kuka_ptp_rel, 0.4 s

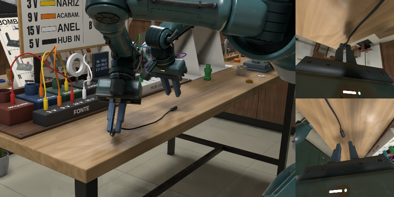R joints 94 -4 -111 83 -87 99 -8, 407 -10 64, 4 -50 -87, 100 7 0, 24. L joints 100 43 -126 107 -92 97 0, 367 319 44, -28 53 -80, -89 -46 0, 10. Torso joints 354. Base. Camera -236 1018 385, 56 -78 -27, -81 -59 3

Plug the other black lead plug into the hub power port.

R: PTP_REL {A1 -2.88, A2 -4.00, A3 -3.69, A4 -4.19, A5 -1.48, A6 1.16, A7 -0.04}
L: GRIP(0.0)
